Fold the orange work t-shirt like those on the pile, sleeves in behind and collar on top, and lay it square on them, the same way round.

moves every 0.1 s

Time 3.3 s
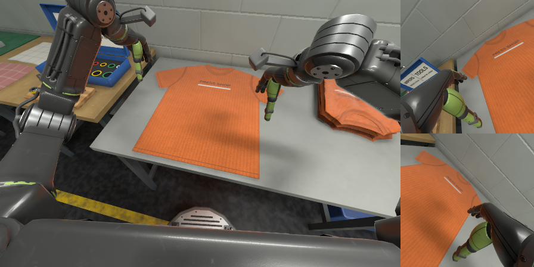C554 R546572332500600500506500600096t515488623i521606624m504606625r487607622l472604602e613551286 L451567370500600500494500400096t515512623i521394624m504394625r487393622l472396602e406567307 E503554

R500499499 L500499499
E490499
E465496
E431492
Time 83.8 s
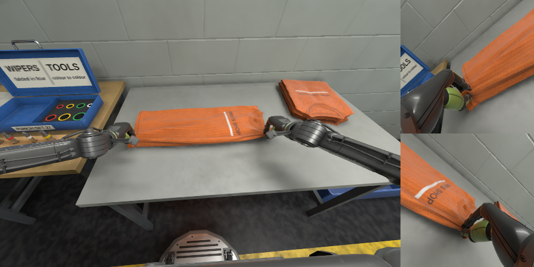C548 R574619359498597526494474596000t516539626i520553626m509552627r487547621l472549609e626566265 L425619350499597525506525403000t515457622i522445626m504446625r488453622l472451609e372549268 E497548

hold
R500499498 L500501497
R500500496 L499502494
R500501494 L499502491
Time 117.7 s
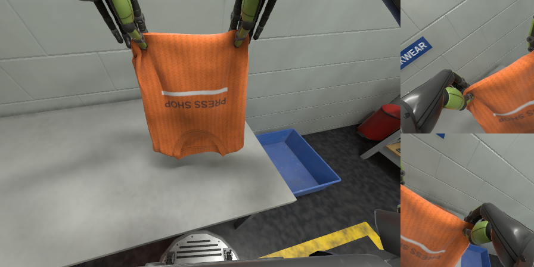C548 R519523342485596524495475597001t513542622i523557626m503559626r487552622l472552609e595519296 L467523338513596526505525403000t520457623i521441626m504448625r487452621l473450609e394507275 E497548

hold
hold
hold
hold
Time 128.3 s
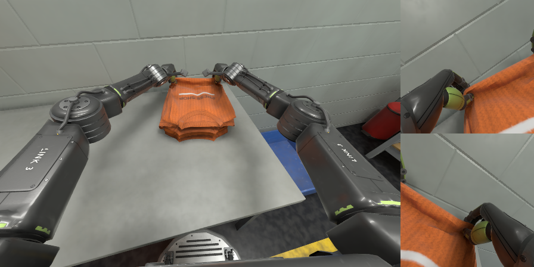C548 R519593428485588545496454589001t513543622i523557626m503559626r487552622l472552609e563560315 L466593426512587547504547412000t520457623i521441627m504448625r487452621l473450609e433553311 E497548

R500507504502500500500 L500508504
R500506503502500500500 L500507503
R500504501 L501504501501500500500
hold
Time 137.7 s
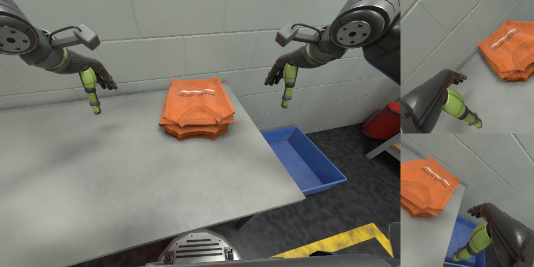C548 R556557346500600500495500600096t515488623i521606624m504606625r488607622l472604602e617539283 L431558340501600500505500400096t515513623i521394624m504393625r487393621l472396602e375529267 E497548

hold
hold
hold
hold
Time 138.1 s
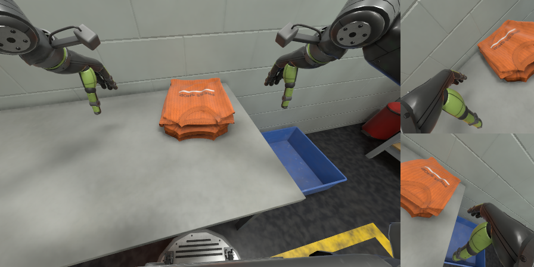C548 R556558345500600500495500600096t515488623i521606624m504606625r488607622l472604602e617539283 L431558340501600500505500400096t515513623i521394624m504393625r487393621l472396602e375529267 E497548

hold
hold
hold
hold
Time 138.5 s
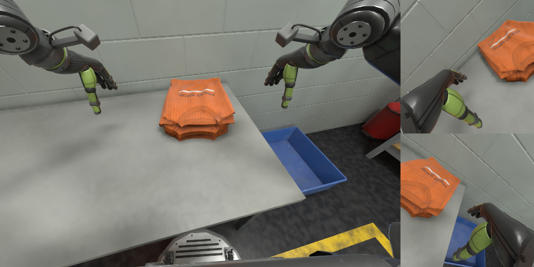C548 R556558346500600500495500600096t515488623i521606624m504606625r488607622l472604602e617539283 L431558340501600500505500400096t515513623i521394624m504393625r487393621l472396602e375529267 E497548

hold
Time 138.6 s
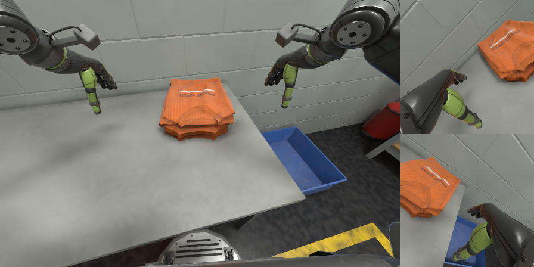C548 R556558346500600500495500600096t515488623i521606624m504606625r488607622l472604602e617539283 L431558340501600500505500400096t515513623i521394624m504393625r487393621l472396602e375529267 E497548

hold
hold
hold
hold
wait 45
done
